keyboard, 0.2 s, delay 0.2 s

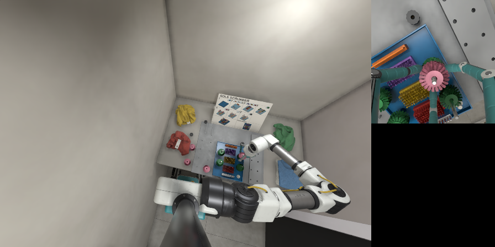R 431 1145 231, 2 100 -2, 29 -2 -96, 46, tips 0 -29 198, 27 16 199, -25 15 198. Base. Camera 2030, 0 91 40, 100 1 0

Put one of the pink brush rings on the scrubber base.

> z2 thumb 0 -8 2 index 10 5 3 middle -11 4 2
